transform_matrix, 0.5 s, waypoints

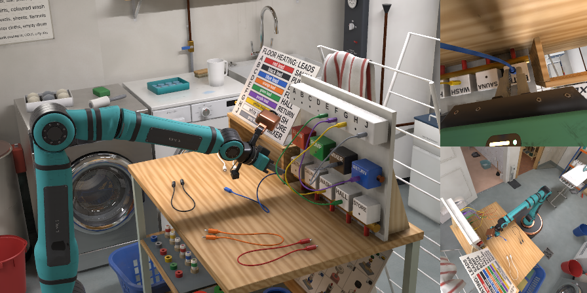R 798 -162 96, 80 -12 -59, 15 99 0, 13. Camera -379 -1627 932, 50 78 -37, 83 -56 -4
matrix: -0.581 0.148 0.800 0.798 0.090 0.989 -0.118 -0.162 -0.809 0.004 -0.588 0.096; gripper: 0.013

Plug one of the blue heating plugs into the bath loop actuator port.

matrix: -0.575 0.163 0.802 0.824 0.092 0.987 -0.134 -0.167 -0.813 -0.003 -0.582 0.090; gripper: 0.000
